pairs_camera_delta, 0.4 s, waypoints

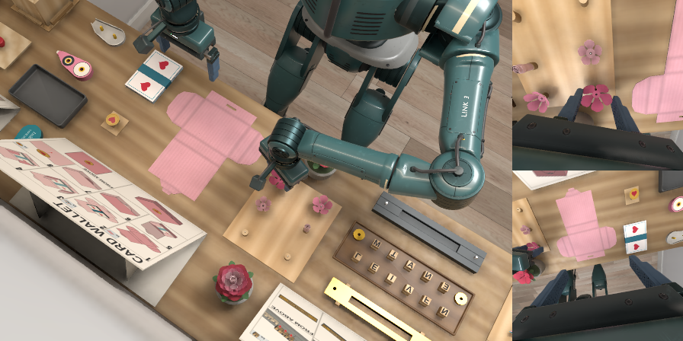R -134 -221 1011, -2 35 93, -83 -53 19, 110. L 55 12 1143, -2 35 94, -59 -76 27, 52. Base. Camera 1120, 2 -35 -94

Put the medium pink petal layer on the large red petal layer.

L: position x=+16 y=-32 z=-68 rotation rx=-0.3 ry=+0.0 rz=-0.7 grip=-1 | base forward=+0 left=+0 turn_left=+0.0
